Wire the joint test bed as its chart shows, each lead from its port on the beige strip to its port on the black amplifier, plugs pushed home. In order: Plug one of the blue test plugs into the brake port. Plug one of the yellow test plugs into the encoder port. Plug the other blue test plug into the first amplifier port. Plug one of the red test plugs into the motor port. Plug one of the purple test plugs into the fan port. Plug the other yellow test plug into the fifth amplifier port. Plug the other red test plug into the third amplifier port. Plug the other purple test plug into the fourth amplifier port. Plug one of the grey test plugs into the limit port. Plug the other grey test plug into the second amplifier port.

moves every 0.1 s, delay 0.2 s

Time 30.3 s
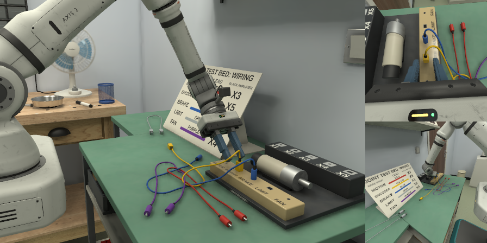C515 R536574444537571440414502449031e472458446

R487470523515507510500
R492480516520512516500
R493486513523512518500
R492489512525511518500
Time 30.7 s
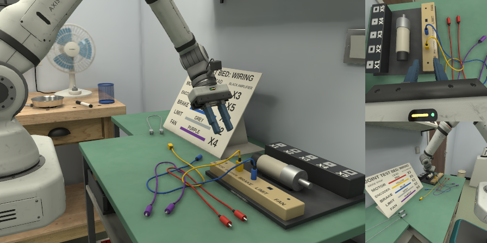C515 R530559456531582452413504451031e460447443

R491491512525510518500
R490495512526509517500
R489498512527508517500
R488502511528508516500
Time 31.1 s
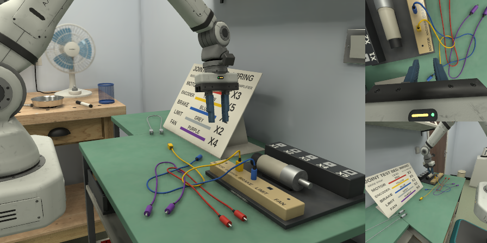C515 R526554461503598480406496465031e460443434

R488506510528508515500
R488510509528510513500
R488511509528511512500
R488513508528513510500
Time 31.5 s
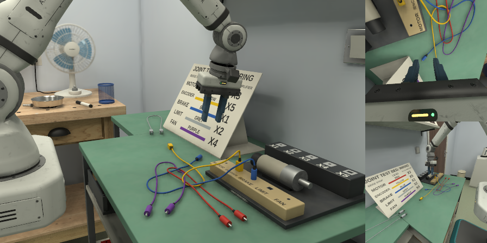C515 R521556465482597519405488472031e463442426

R489514507528515508500
R490515506526518506500
R491515506523519504500
R491516505520520502500
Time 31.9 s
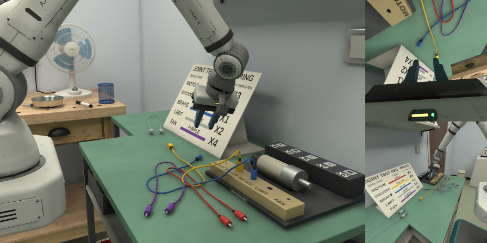C515 R517561469478579557402484485031e469444419

R492516505516520500500
R493516505512520497500
R493516505508520495500
R494517504504519493500
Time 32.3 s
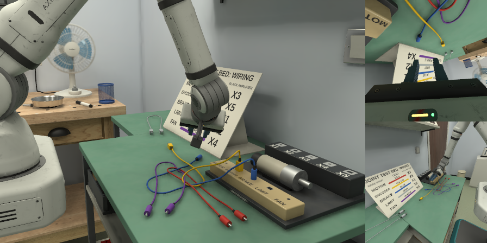C515 R513567471496561579402483508031e474448415

R495518503500518492500
R496519503496515492500
R497520502494512492500
R498520501495507495500
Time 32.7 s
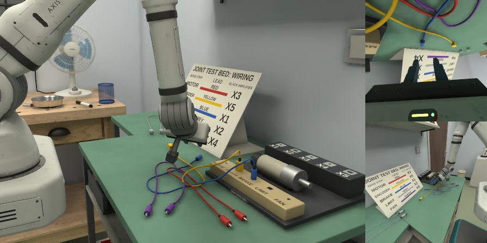C515 R511575473523557579406492533031e476450419

R499518500497504499500
R500510500
R500504500499500500500
R500500500
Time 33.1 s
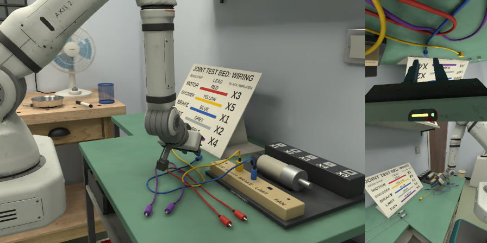C515 R510582473533560573409499542031e479454425

hold
R500499501
R502500505
R505501511500501500500
R509503519500502500500
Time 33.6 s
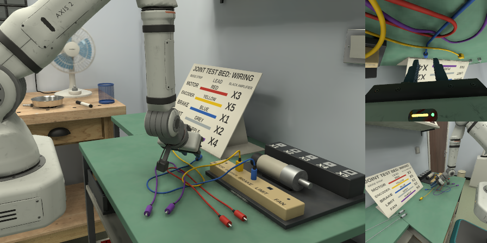C515 R510583473533560573409500541031e479455426

R512505525500502500500
R511510524
R508514518
R504514509
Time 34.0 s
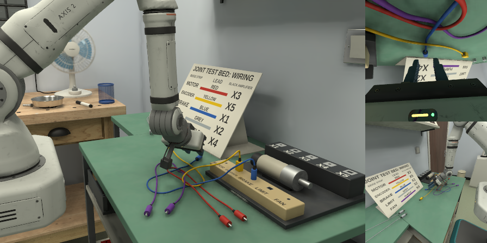C515 R513584480534560572410500543031e479457431

R502511503
hold
hold
hold
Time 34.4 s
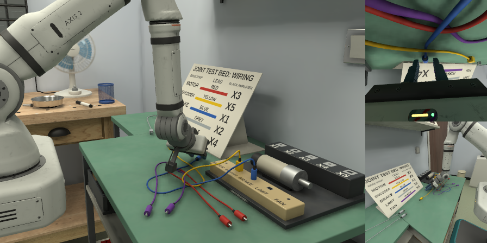C515 R516589485534560572410500543031e482462436

R500500500500501500469
R500500500
R499500500500500500500
hold
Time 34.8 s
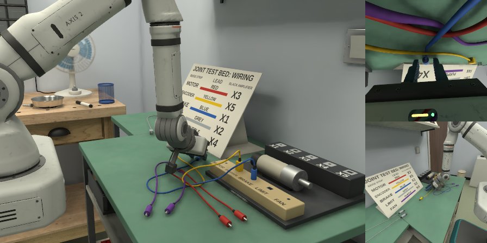C515 R516590485535560572410500544031e482462436

hold
hold
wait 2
R497489497500499500500
R494478493501498500500
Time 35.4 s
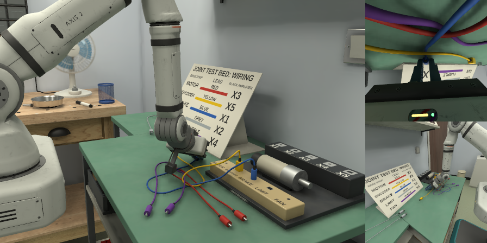C515 R515590485535560572410500544013e482462436

R489471486500492501500
R488471480499486502500
R492473477497481501500
R499476477495480499500
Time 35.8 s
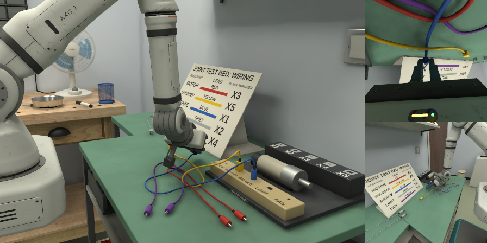C515 R513582482531560573408499540013e478456431

R508480479491479496500
R516483482489479494500
R523485485486478491500
R527487489484477488500
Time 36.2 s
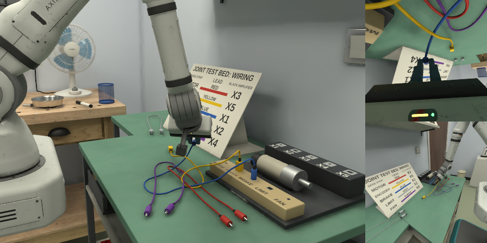C515 R512572473512565575401503514013e473447420

R529488492482476486500
R529490495481477485500
R530492497479478484500
R531493498478478484500
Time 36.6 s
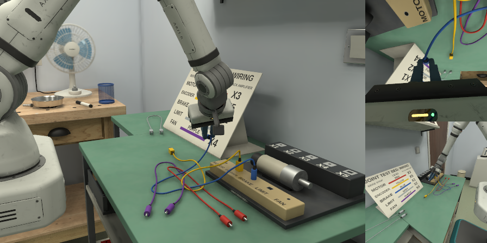C515 R523567468501579561404517479013e470445418

R531493500478479483500
R532495501479480482500
R531496502479480481500
R531497503479480481500
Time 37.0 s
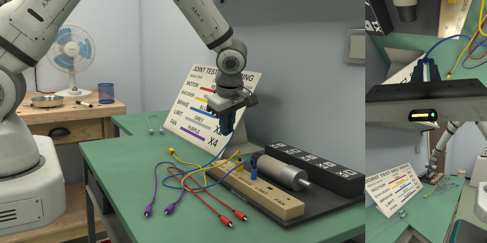C515 R535564468505593536421526445013e469445423

R531497504480481481500
R531498505481481482500
R531500505483481482500
R531501506484481482500
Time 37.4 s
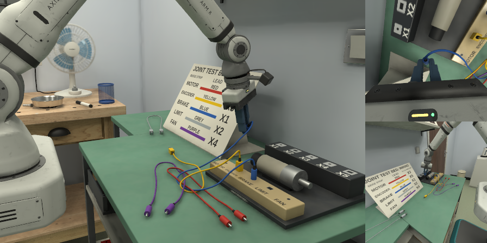C515 R548562469524596512447523419013e469447430

R530503506485481483500
R530504508486482484500
R532508509488483486500
R532512510490485488500
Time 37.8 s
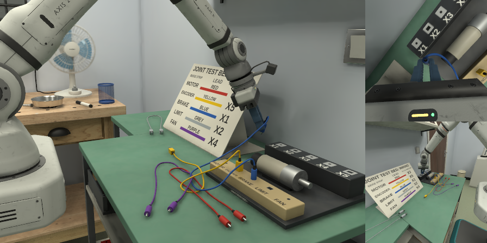C515 R561562472545589500475512404013e471452436

R524515507494490493500
R514515505497496497500
R505509501
R501504500
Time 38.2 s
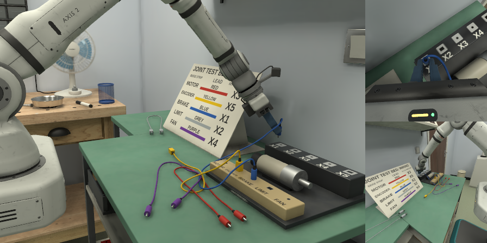C515 R573566476559581499496501400013e477459440

hold
hold
hold
hold
R500502499
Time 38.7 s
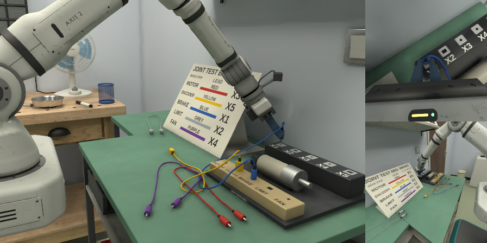C515 R575569476560580498497500400013e479462441

R500505499
R500506499
R500506499
R500505499
R500506500
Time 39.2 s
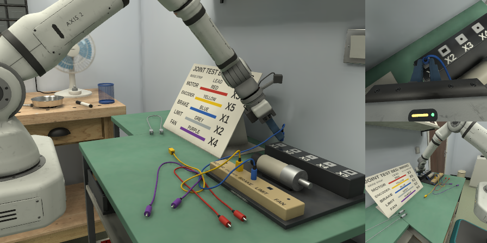C515 R575570476560580498497500400013e479462441

R499506500
R499508500500499500500
R500509500
R500510500
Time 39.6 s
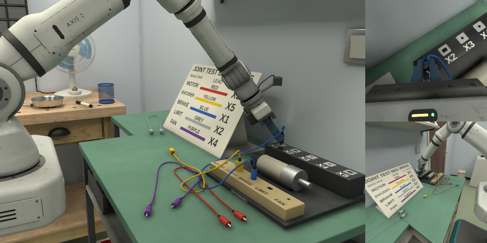C515 R575572476560580498497500400013e480463441

R500512500
R500513500
R500513500
R500501500500500500500
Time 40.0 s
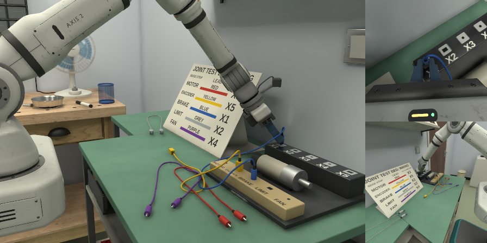C515 R575573476561579499498500400013e480464442

R499501500500500501500
hold
hold
hold
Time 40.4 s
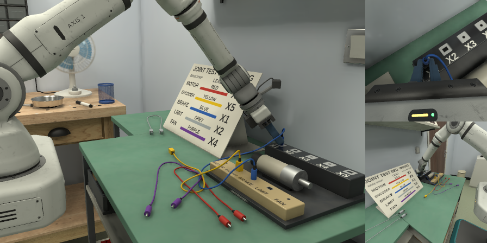C515 R575574476561579499497500400013e480464442

hold
R498500500500500501500
R498499500500500501518
hold
hold
